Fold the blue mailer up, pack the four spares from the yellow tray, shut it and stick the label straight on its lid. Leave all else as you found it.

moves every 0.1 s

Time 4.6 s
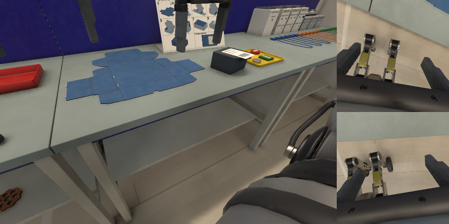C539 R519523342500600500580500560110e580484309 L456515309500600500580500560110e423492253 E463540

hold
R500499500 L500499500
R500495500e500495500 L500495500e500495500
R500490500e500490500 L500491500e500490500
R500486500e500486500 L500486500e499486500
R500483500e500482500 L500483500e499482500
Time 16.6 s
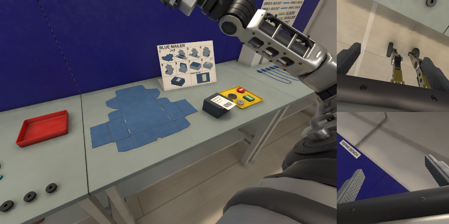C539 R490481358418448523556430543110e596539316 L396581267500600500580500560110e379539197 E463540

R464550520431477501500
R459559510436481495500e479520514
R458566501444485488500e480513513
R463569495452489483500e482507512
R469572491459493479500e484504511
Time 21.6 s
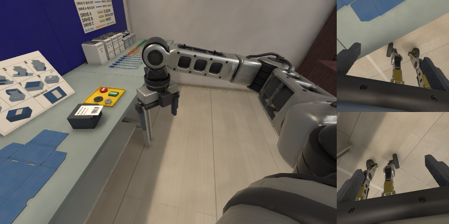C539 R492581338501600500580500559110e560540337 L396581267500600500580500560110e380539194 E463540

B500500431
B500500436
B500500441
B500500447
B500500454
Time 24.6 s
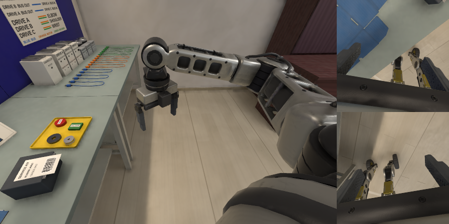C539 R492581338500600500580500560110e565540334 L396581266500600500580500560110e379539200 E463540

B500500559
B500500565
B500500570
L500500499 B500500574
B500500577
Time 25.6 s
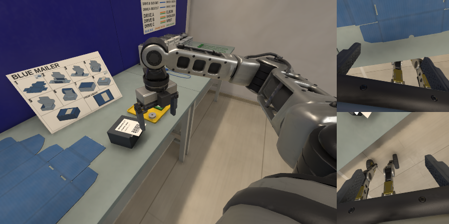C539 R492581338501600500580500560110e566540334 L396581266500600500580500560110e379539200 E463540

B500500573
B500500569
B500500564
B500500558
L500500501 B500500551
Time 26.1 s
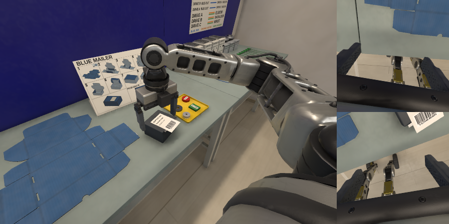C539 R492581338501600500580500560110e565540335 L396581266500600500580500560110e379539199 E463540

B500500544
B500500536
B500500528
R501500500 B500500519
B500500510
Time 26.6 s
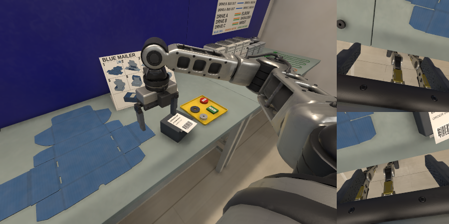C539 R492581338501600500580499560110e563540336 L396581266500600500580500560110e379539198 E463540

R501500501 L501500501
hold
hold
hold
E502501
E518509
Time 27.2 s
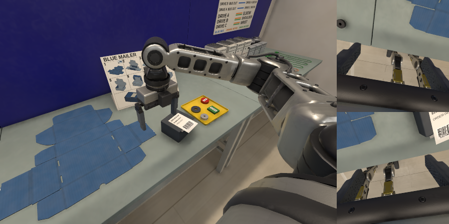C539 R492581339500600500580500560110e563540336 L396581267500600500580500560110e379539198 E463540

E548523
E580539
E603550
E609553
E596547
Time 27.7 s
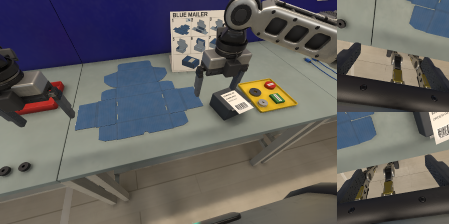C552 R542577333500600500598500518110e604535299 L424577312500600500598500518110e378534258 E490553

E566532
hold
hold
hold
hold
hold
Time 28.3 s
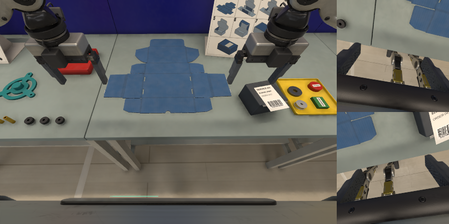C557 R559575326500600500600500501110e614534281 L439575325500600500600500500110e384533280 E500557

hold
R499512520505500500460 L501513520505500500460
R499525539510500500460 L502526540510500500460
R498530547511500500460 L502531549511500500460
R497529548511500500460 L502530550511500500460
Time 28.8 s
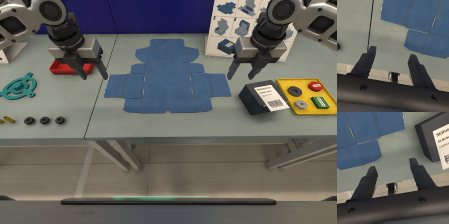C557 R558585342500599513600500501045e611538284 L440586342500599513600500501045e388537283 E500557

R498529548512500500460 L502529548512500500460
R499529549513500500470 L503529547513500500470
R498530549512500500500e483512512 L503529548512500500500e517511513
R497531548512500500500e481512513 L503529548512500500500
R497531548513500500500e479514512 L503529548513500500500
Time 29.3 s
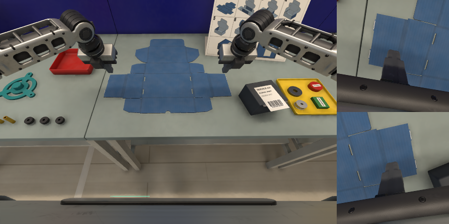C557 R557602368500594534600500501000e601545292 L441602368500594534600500501000e397544291 E500557

R498530548513500500500 L504530547513500500500
R497529548512500500500 L503529547512500500500
R496527546512500500500 L502528544511500501500
R497521536510500500500 L502521534510500500500
R499513523507500500500 L501514522507500500500
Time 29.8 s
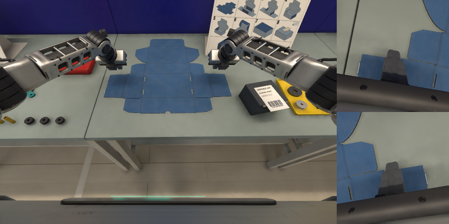C557 R555616391500586551600500501000e585553298 L442616390500586551600500501000e412552297 E500557

R500506511 L500506511
hold
L500500501501500500500
L500500500
R500501501 L500502500
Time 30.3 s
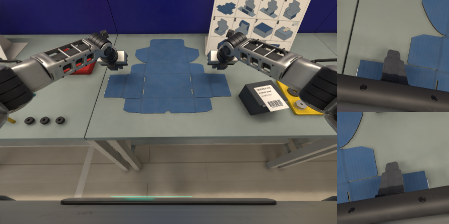C557 R555617393500585553600500501000e583554299 L442617392499585553600500501000e414554298 E500557

R500510502 L501510501
R499519502 L501518502
R500518501 L500518501
R500511501 L500512500
R501505500 L500505500
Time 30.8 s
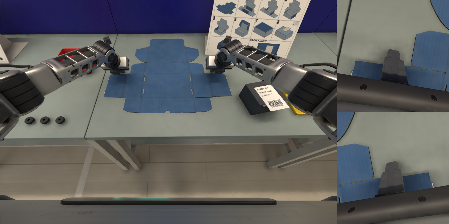C557 R555624394500585553600500501000e578557300 L442624392499585553600500501000e418557298 E500557

R500502498 L500501498
R499501486498500500500 L500502485498500500500
R499501472495500500500e526499490 L499502469496499500500e473498488
R499501464494499499500e529498487 L499503461494499500500
R499501463495499500500e527499486 L499503461494500500500
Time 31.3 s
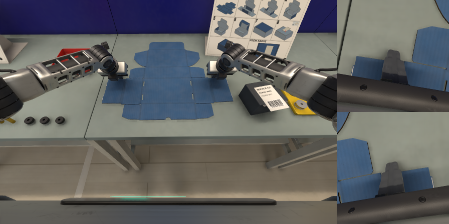C557 R554624382500588548600499502000e587556296 L442624380499588548600500502000e409556294 E500557

R500502464494500500500 L499502461494500500500
R501502465494500500500 L499502459494499500500
R501501465494499500500 L499502461494499500500
R500502464494499500500 L500503462493500500500
R500501465494499500500 L500502462493500500500
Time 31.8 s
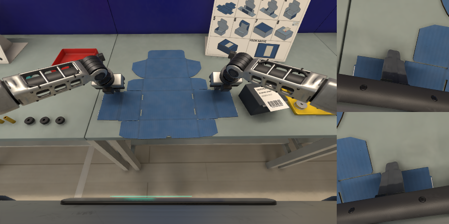C557 R554624362500592539600499502000e599556288 L442624359499592540600500502000e397555285 E500557

R500501465494499500500 L500502461493499500500
R500500466494500500500e514495490 L500502462493499499500
R500500465494500500500 L501502463494500499500e487495489
R500501464494499500500 L500502463494500500500
R500501465495499500500 L500501464494499500500
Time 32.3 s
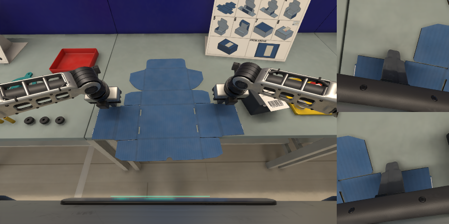C557 R555624342499596529600500504000e607554281 L442624338499595530600500503000e389553278 E500557

R500500474496500500500 L500501471495499500500
R500500484497500500500 L499501482497500500500
R499500493 L500501492
R500499498 L500499498
R500488504 L500489504
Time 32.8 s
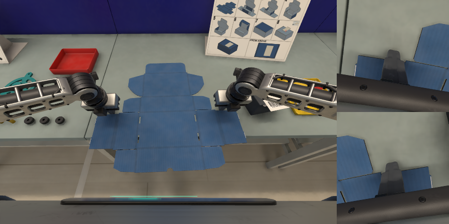C557 R555624336499597526600500504000e610554278 L442624331499597525600500504000e387553275 E500557

R499478509 L500479510
R499484508 L501484508
R500495503
hold
L500499501
R498500499500498500540 L500499501500499499500
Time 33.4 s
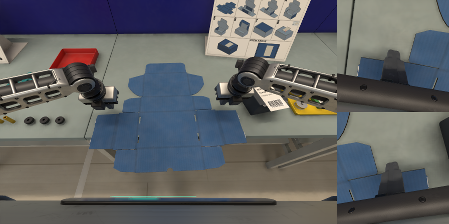C557 R554618339499597526600500504000e610552279 L442619334499597526600500504000e387551276 E500557

R489500494499490498540 L498498503499494493500
R479500488497481497540 L495498504497488486500
R474500485497477497540 L494497505496486483500
R474501484497476497539e491498511 L496497505497486483500
R474501484497476497500 L496496505497485483500
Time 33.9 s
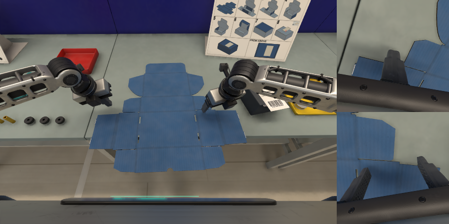C557 R544618332496598521593496537085e607552283 L440617336517596523594477524000e383550271 E500557

R473499485497476497500 L496496505496485483500
R472499485497476497500 L496495505496486482500
R473500484496476496500 L496496505496486483500
R473500484497476496500 L497496507496486483500
R473500484497477497500 L497496508496486483500
